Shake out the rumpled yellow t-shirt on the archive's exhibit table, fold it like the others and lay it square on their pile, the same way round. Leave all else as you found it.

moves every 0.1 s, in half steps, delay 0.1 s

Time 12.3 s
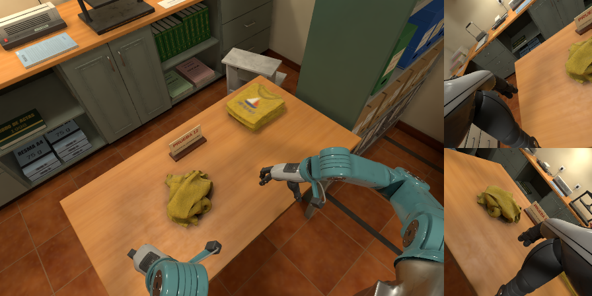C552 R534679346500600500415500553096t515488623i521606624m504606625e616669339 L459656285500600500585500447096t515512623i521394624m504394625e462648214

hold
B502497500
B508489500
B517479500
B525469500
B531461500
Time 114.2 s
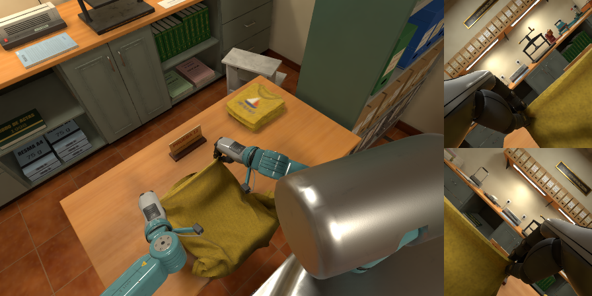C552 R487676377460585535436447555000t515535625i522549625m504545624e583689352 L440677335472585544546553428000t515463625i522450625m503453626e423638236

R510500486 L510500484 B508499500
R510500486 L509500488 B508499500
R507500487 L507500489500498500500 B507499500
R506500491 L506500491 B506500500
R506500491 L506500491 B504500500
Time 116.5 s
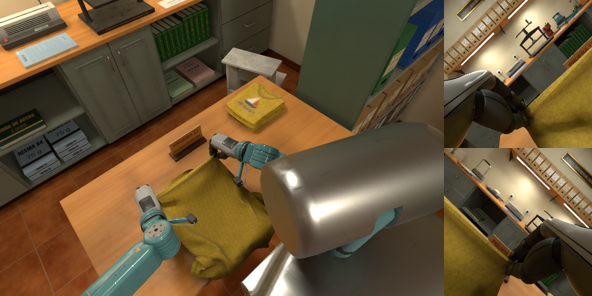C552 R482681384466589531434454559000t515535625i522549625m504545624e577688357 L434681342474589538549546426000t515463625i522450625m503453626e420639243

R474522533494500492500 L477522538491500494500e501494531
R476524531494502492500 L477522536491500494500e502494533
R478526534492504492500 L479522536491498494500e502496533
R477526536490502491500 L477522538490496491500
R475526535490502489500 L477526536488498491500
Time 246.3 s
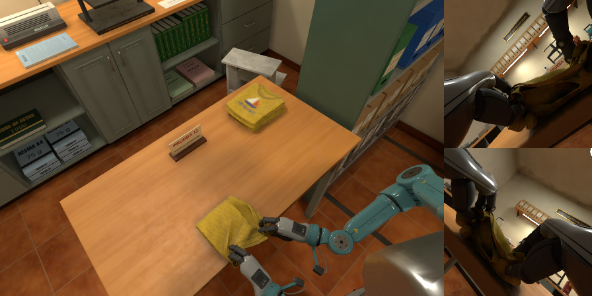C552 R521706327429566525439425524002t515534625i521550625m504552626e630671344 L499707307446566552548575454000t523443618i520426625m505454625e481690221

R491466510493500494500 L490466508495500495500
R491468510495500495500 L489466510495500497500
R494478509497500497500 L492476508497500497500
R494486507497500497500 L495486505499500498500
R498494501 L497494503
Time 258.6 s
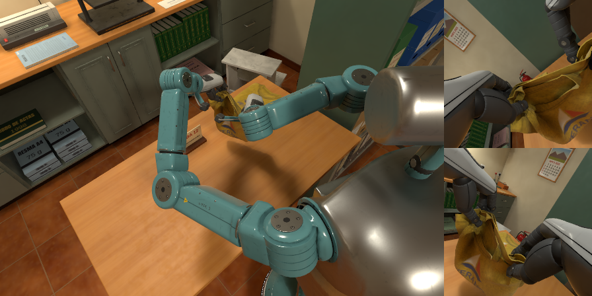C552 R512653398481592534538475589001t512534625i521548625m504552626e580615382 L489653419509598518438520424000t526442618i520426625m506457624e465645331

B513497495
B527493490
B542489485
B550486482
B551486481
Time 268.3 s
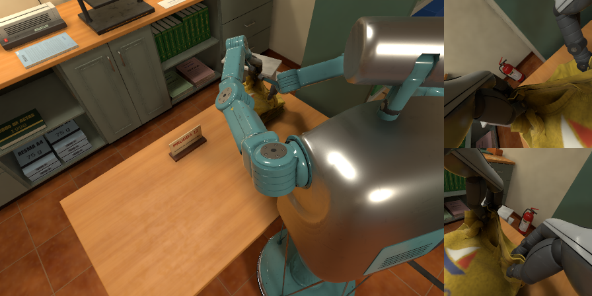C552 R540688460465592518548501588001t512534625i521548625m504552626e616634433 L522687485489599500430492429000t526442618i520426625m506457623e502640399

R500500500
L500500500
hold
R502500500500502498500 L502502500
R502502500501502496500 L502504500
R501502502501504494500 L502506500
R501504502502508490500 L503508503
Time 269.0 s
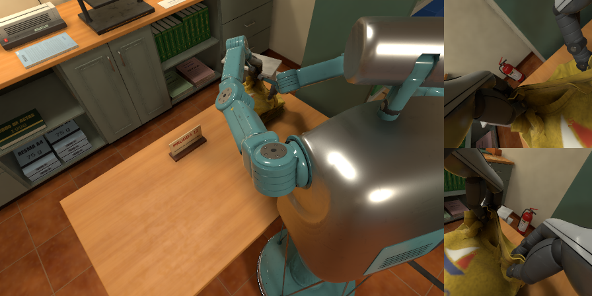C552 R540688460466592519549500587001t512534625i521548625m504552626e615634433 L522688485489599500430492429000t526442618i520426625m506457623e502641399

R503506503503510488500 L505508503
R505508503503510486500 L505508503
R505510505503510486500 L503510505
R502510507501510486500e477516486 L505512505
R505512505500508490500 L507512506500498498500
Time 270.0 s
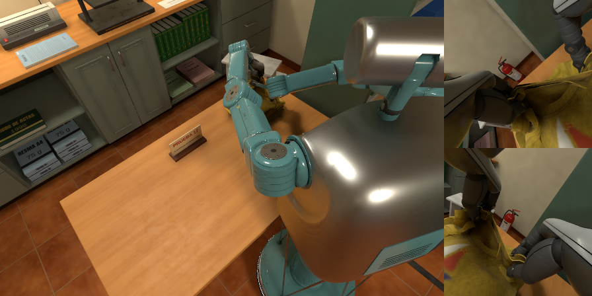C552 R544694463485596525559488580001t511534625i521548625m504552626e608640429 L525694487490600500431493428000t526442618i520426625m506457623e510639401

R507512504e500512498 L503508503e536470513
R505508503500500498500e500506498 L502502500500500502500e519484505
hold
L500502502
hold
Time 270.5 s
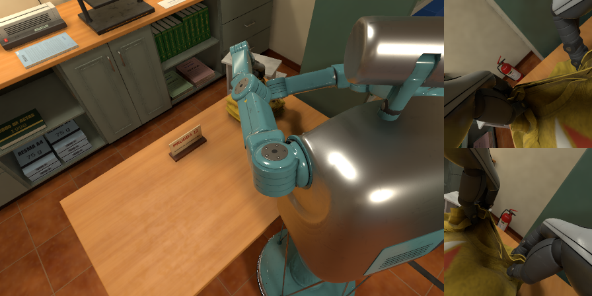C552 R546696464487596526560487579001t512534625i521548625m504552626e608642428 L525695487490599499431492428000t526442618i520426625m506457623e515635402

hold
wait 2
Rt507532487i497482491m501490495 Lt492490494i500506499m499505497
Rt505514495i499499499m501504499 Lt490508502i501500500m498491501
Rt503487500i500525502m500526501 Lt489536507i501490501m499469504
Rt503471500i501540501m501538500 Lt491551507i501485501m499458504
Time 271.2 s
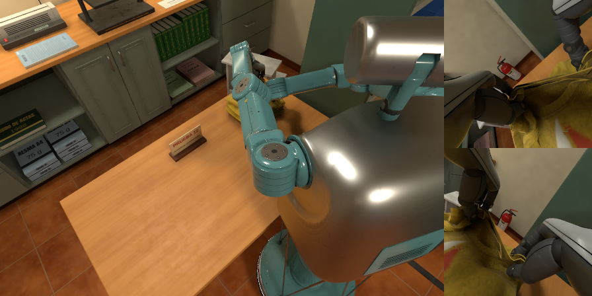C552 R546696464487596526560487579002t512535624i521550625m504555626e608642429 L526695488490599499431492428000t523444619i520426625m505455623e515635403

Rt502465500i499535500m500532499 Lt493550504i501485500m500463501
Rt501468498i499522498m500517498 Lt496540497i500492500m500481499
Rt501478496i499508498 Lt497527495m500489499
Rt500485496 Lt498517495m500495500
Rt499499500i501500500m500499500 Lt500509498
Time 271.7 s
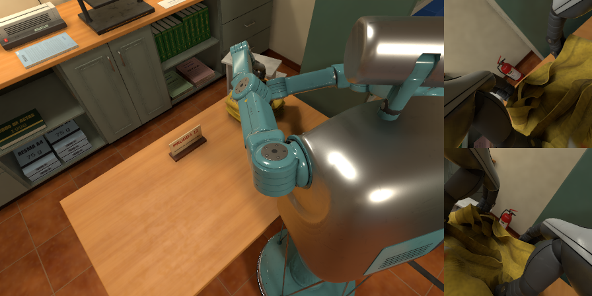C552 R546696464487596526560487579077t516497623i521589625m504590625e608642429 L526695488490599499431492428080t514506622i521410626m504412626e515635403

Rt499513503i500495501m500497500 Lt501488503i500505500m500505499
Rt500523503i500490501m500495500 L500500500500500498500t502472504i500512500m500510499
R501498502502502499500t500528500i499486500m500493499 L501498502503500497500t502461501i500519499m500513498e484510500
R504494507505502495500t500520499i500490499 L502496507505500495500t502469499i500516499m500510499e474516496
R506490510508502492500i500493498m500493499 L506494510508502492500t501483497i500511498m500510499
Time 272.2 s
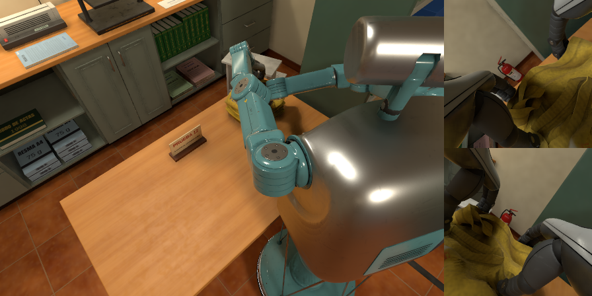C552 R546695464488596527560486579048t516518625i521578626m504584625e608642428 L526695488491600501431494428043t516481624i521425625m504421624e512636402

R508488510511500490500t500504499i500494499m500491500e495504497 L512492511511502488500i500507499m500511500
R508488510513502491500t499500500i500497500e495508495 L514490512513500487500t499501500m500510501
R509490513511502490500t500498500e493506496 L512490511513500487500t499504501i500501501m500506501
R507490512511502490500m500497500 L510492511512500486500t499505502m500503501
R510492511511502490500t500498500i500499500 L512494511513500487500i500500501m500503500
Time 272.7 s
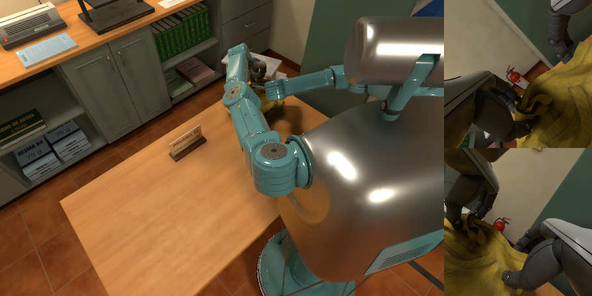C552 R548692468497594535559473576035t515523624i521572625m504574625e606642428 L529693491501599511430509429023t516472623i521433625m504434625e506641400

R510494511513502491500 L512494511513500489500
R510496511511500490500t500499500e497508495 L508494510513500489500i500501500
R512496511511500490500i500501501e499512496 L510498509512500486500i500501500m500502500
R514498512511500490500t500495501i500506501m500504501e501512496 L508498508513500487500
R512500511511500490500t500490501i500511501m500510501e499512498 L510498509513500489500
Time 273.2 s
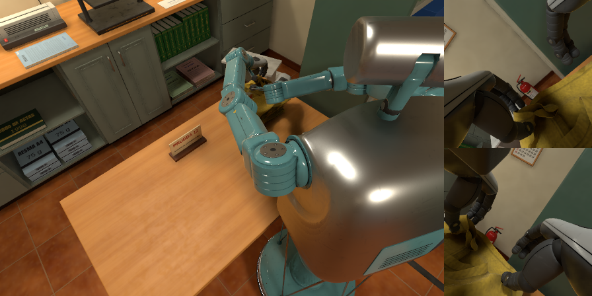C552 R551691471505589544557461572036t516521624i521572625m504573625e605644427 L532692494512597522432524430025t515475624i521434625m504438625e504646398

R510498511511502490500t500485501i500515500m500515501e499510496 L508498510513500489500
R512496511511502490500t500487500i500513500m500513500e499510496 L510498511512500486500
R514496512511500490500e503510497 L512496511513500487500t500499500i500499500m500497501
R514498512510500492500e504512499 L512496511513500489500t500504500i500493500m500489500
R514500512510500492500e504512499 L512498509513500489500t500510500i500487500m500485500
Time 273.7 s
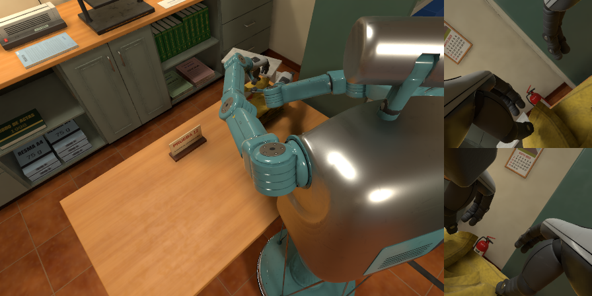C552 R555690474513584552553450568069t516505625i521589626m504589625e606646426 L535690497523592533436539434025t515475624i521434625m504437625e505649397

R514498512511500490500e504510499 L512498511511500488500t500515500i500483500m500482500
R516498512513500491500t499500500e505510497 L514496512513500487500t500517500i500483500m500482500
R516498512513500491500e507512498 L514496512513500487500m500487500
R516498512510500492500e506512499 L512498509511500488500m500492500
R512498511508500494500e506510499 L508500508508500492500t500503500
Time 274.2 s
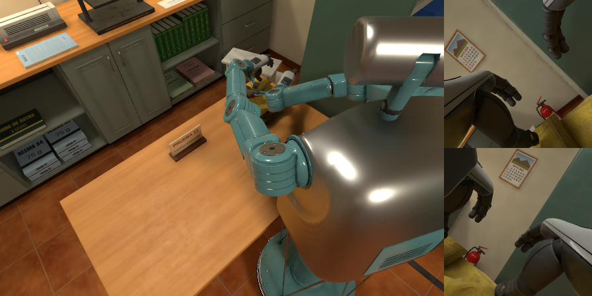C552 R559689477519577560549439562070t515504624i521589626m504590625e607649426 L539689500533584543441553439066t515494624i521412625m504412625e509650398

R508500508505500495500e504508499 L507498506505500495500
Re502506499 L504498501
hold
hold
hold
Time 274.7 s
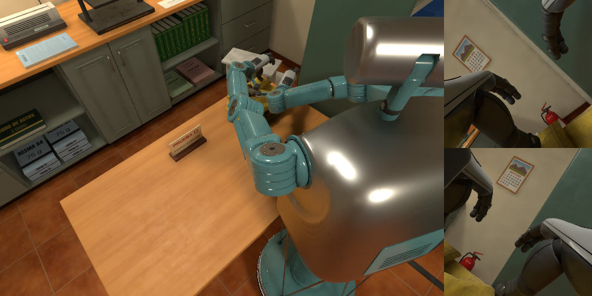C552 R560689479521575563547436560070t515504624i521589626m504590625e608650425 L540689501535582545443557441070t515496624i521411625m504411625e510650398

hold
Rt499501500
hold
R500498500
R500494500 L500494500
R498488500500500502500 L498486500500500502500
R497478497497498503500t500502500e503470513 L497476497497500503500
R497468495495498505500t500501500e501444521 L495468495495500505500e465502492
R494458490492498506500e497426522 L494460490494500507500e455496489
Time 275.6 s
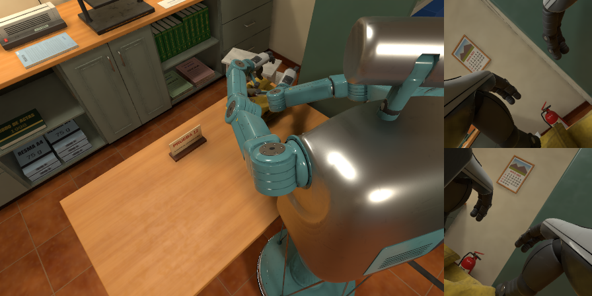C552 R560685478519576562548438562070t515505624i521589626m504590625e608645428 L540685501534583544442555440070t515496624i521411625m504411625e506651397

R488454483490498508500e494428515 L489456485492500508500
R480452479485498511500t500499500e498442510 L484456480489500512500
R476454478480498514500e504458507 L480458479484500515500
R473458477480498516500e501468504 L475464477482500516500
R469460474480498516500e496474501 L469466476482500516500
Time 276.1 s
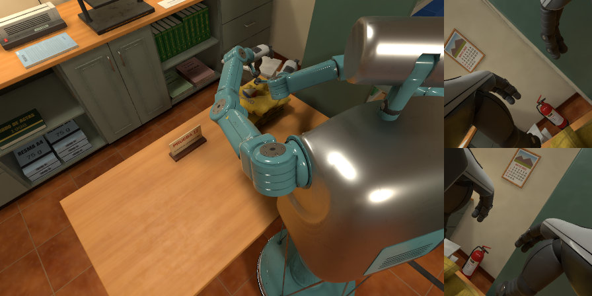C552 R555674473510585552552450570070t515504624i521589626m504590625e608631431 L535675496524590535437542435070t515496624i521411625m504411625e495645395

R466466469480498516500e494480499 L464470471484500517500
R464472469480498516500 L464470469484500517500
R465480467479498518500 L465476467482500516500
R467484465479496518500e492486498 L465482467480500516500
R468486463479496518500e494476499 L465486467480500516500
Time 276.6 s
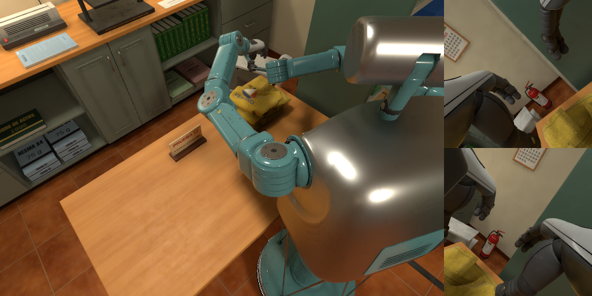C552 R546667464496593536557472578070t515504624i521589626m504590625e606627430 L526668488510597521432522430070t515496624i521411625m504411625e487637394

R470486464480496516500e492472498 L465486467480502516500
R473490467482496514500e494474499 L470490472482502514500
R477496474485498511500e497476497 L475496477487500511500
R484500482490498508500e497482497 L481500483490500508500
R489500487492498506500e498488500 L486498488495500505500
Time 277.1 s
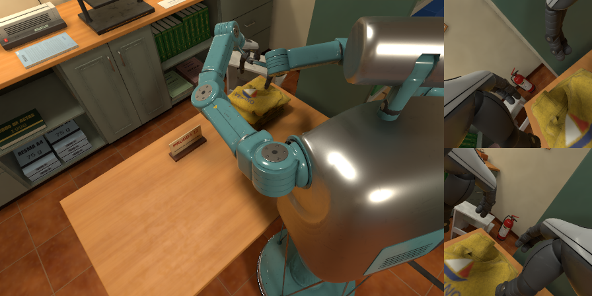C552 R538665456483596521556492582070t515504624i521589626m504590625e604621429 L517666480498600506431503428070t515496624i521411625m504411625e485632393

R494502492e500494500 L495500495497500503500
L499500498
hold
hold
hold
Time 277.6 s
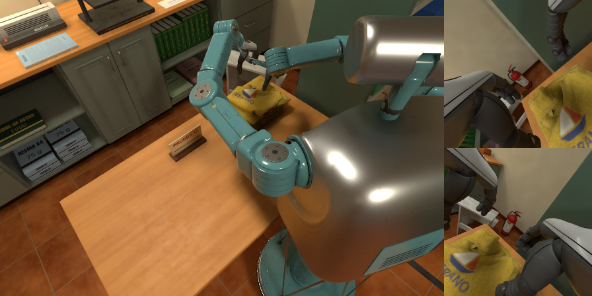C552 R537665454481596519556495583070t515504624i521589626m504590625e604620429 L516666479496600504430500428070t515496624i521411625m504411625e484631393

hold
hold
hold
R501500502
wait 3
L501506502t500494500i500505500m500505500
L505512503500500498500t500489500i500511500m500511500
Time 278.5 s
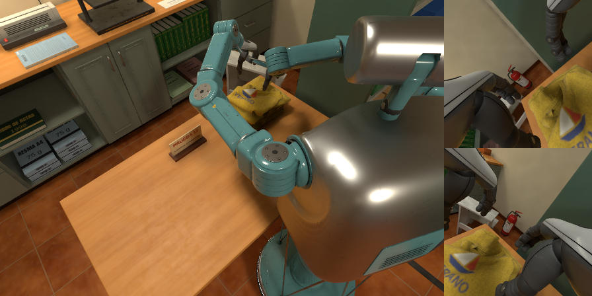C552 R537665455481596519556495583070t515504624i521589626m504590625e604620429 L516666479496600504430500428070t515496624i521411625m504411625e484632393

L510524509t500488500i500512500m500512500
L514530512503500497500t500489500i500511500m500512500
L515534514503500497500t500494500i500504500m500501500
L514534512503500495500t500501500m500501500
L511534513t500498500i500502500m500502500
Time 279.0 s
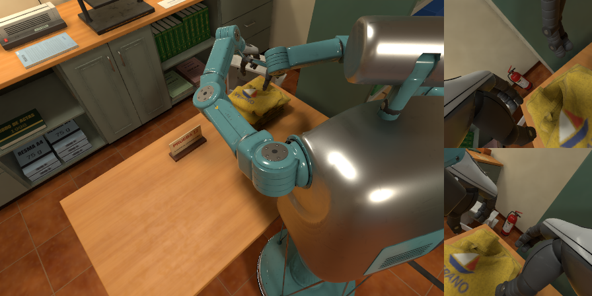C552 R537665455481596519556495583070t515504624i521589626m504590625e604620429 L519673481499600505430503428042t515482624i521425625m504423625e487636394

L511536513503500497500t501492499i500507499m500505499
L512536511503500495500t500498500i500502500m500502500
L512534509t500494499i500504499m500502499
L511524507503500497500t499502500i500497500m500500501
L509516506
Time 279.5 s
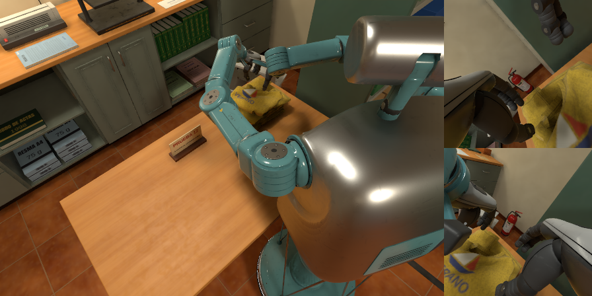C552 R537665455481596519556495583070t515504624i521589626m504590625e604620429 L522682484503600508430507429034t515477624i521429625m504427625e491640395

Li500497501
hold
hold
L498504500498500501500
L496510499498502501500
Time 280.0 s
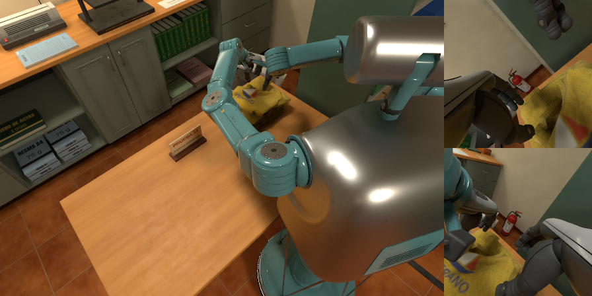C552 R537665454481596519556495583070t515504624i521589626m504590625e604620429 L523683485503600508431508428038t515479624i521426626m504427626e492640395

L495520495497502503500
L494526492495502505500
L496530493492502506500
L497530495494502507500
L499532498497502505500
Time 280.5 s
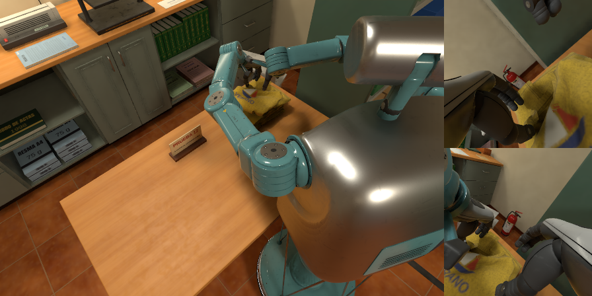C552 R537665455481596519556495583070t515504624i521589626m504590625e604620429 L522690483499600503429501430038t515479624i521426626m504427626e494641396

L496530499497500503500
L498522500
L500514500
hold
hold
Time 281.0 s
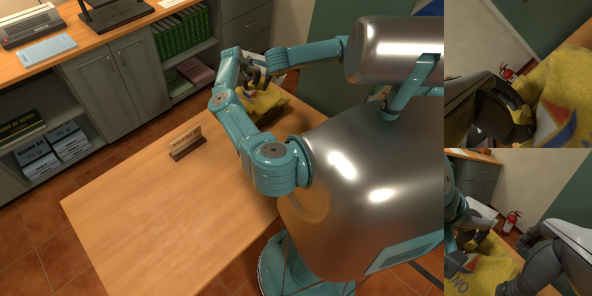C552 R537665455481596519556495583070t515504624i521589626m504590625e604620429 L522695483497600502429500430038t515479624i521426626m504427626e496643396

hold
Lt500496501i500506500m500506500
hold
Lt500495501i500506500m500506500
Lt500494500i500506500m500506500
Lt500493500i500506500m500506500
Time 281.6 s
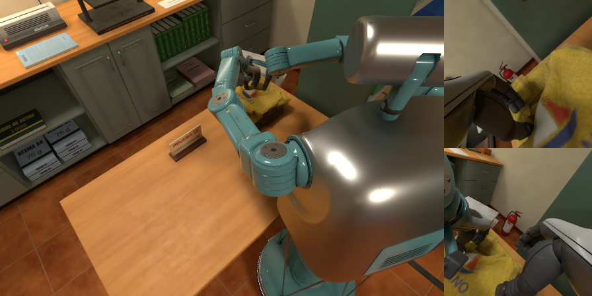C552 R537665455481596519556495583070t515504624i521589626m504590625e604620429 L522695483497600502429500430026t515474625i521433626m504434626e496643396

Lt500493500i500506500m500506500
Lt500494500i500506500m500506500
Lt500493499i500506499m500506499
Lt500493499i500506499m500506499
Lt500494500i500506500m500506500
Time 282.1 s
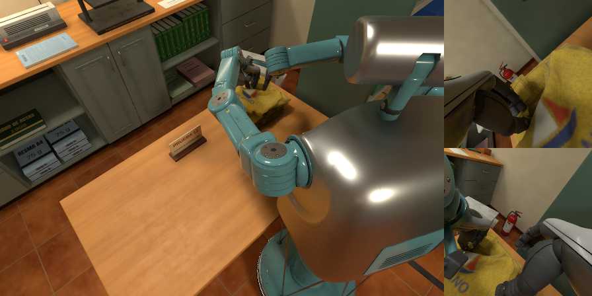C552 R537665455481596519556495583070t515504624i521589626m504590625e604620429 L521695483497600502429500430007t515465625i521442625m504443625e496643396

Lt500495500m500505500
Lt500495500i500505500m500505500
Lt500493499i500507499m500506499
Lt500491499i500507499m500506499
Lt500495499i500507498m500506499
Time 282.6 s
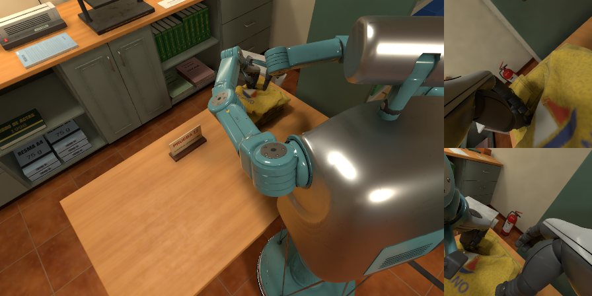C552 R537665455481596519556495583070t515504624i521589626m504590625e604620429 L522695483497600502429500430001t515463626i521447626m504448626e496643396

Lt501484495i499510496m500505497
Lt503471489i498517493m501509495
L500502500t505462483i498520490m501512493
hold
Lt505464483
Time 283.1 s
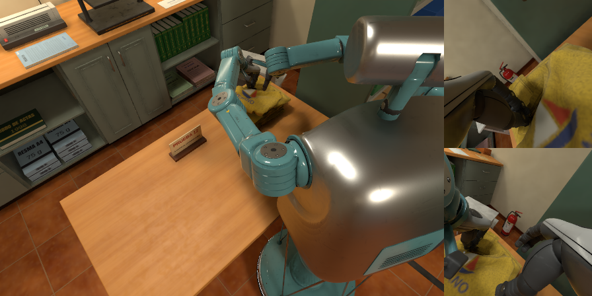C552 R537665455481596519556495583070t515504624i521589626m504590625e604620429 L522695483497600502429500430000t513461626i521452625m502450625e496643396

L500498502500500498500t506464484i498519490
L501496502
L505494505503500497500
L508492508505500495500
L510490511505500495500
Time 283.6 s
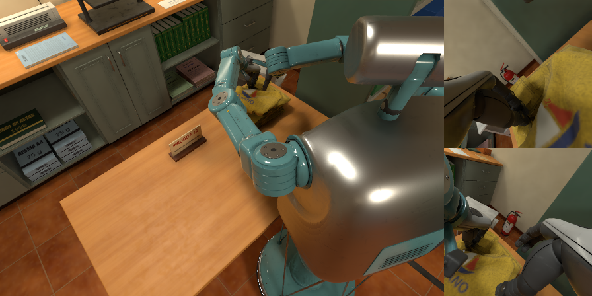C552 R537665455481596519556495583070t515504624i521589626m504590625e604620429 L522694484500600504429503430000t512460626i521452625m501450626e497643396

L512490511505500495500
L511492513508500494500
L511496513508500492500
L514498512508500492500
L516498512508500492500
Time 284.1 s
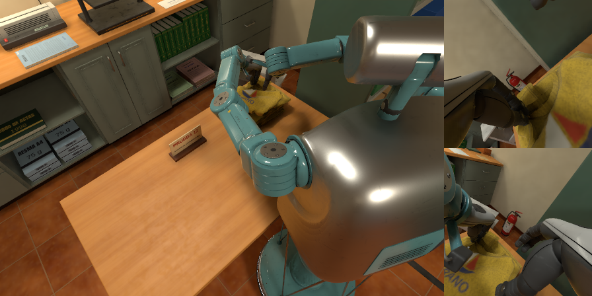C552 R537665455481596519556495583070t515504624i521589626m504590625e604620429 L526692487506599510429511430000t512460626i521452625m501450626e498643397

L514498512508500492500
L509500513508500494500
L506500510505500495500
L504500507
L503500503
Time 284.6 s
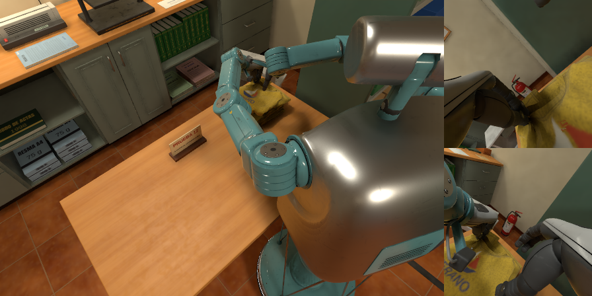C552 R537665455481596519556495583070t515504624i521589626m504590625e604620429 L528692490511598515430519431000t512460626i521452625m501450626e501644397

hold
hold
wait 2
L503502503503500497500
L504504507505498495500
L508508510508498494500
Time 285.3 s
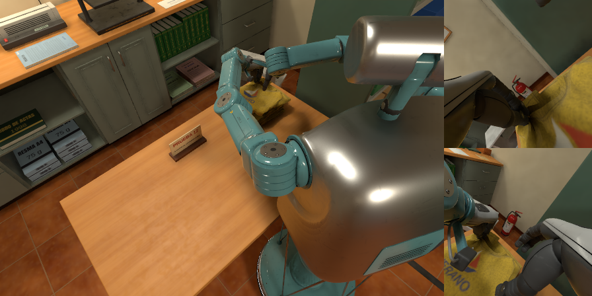C552 R537665455481596519556495583070t515504624i521589626m504590625e604620429 L529692491512598517430520431000t512460626i521452625m501450626e501645397

L508508510508498492500
L508508508508500492500
L507506506508500494500
hold
hold
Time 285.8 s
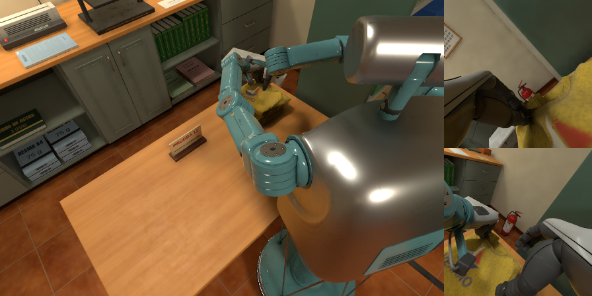C552 R537665455481596519556495583070t515504624i521589626m504590625e604620429 L531694493518596523432529432000t512460626i521452625m501450626e502647397

hold
hold
L503498503505500497500
L509494506508500494500t506472487i499513493m503508495
L510496509510500492500t504492495i500496500m502497498
L510496509511500490500t503511499i501483501m501485500
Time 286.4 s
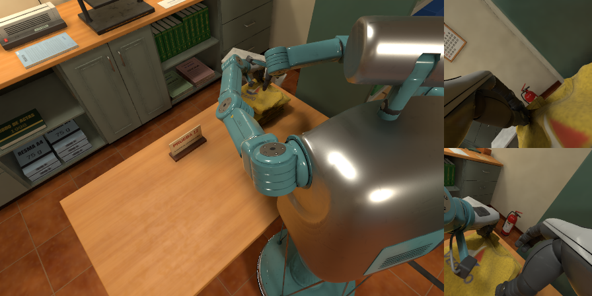C552 R537665455481596519556495583070t515504624i521589626m504590625e604620429 L533693494522593528434536434000t513460625i520449625m503447625e502648396

L510500509513498491500t503516499i501482501m500482500
L508500508512498493500t503519500i501481500m502484500
L508500508510498492500t500511500i500490500m502492500
L508498508510498492500t500503500i500496500m501498500
L508498508510496492500i500501500
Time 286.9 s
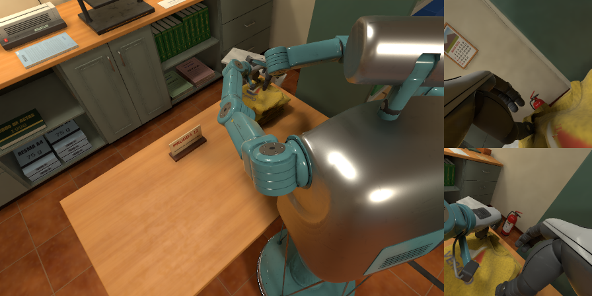C552 R537665455481596519556495583070t515504624i521589626m504590625e604620429 L535692497528589537438546437032t515477624i521430625m504430625e503652395

L508498510510496492500m500501500
L510498509510498492500i500501500
L512498509510500492500
L512494509512500493500
L510492509510498492500
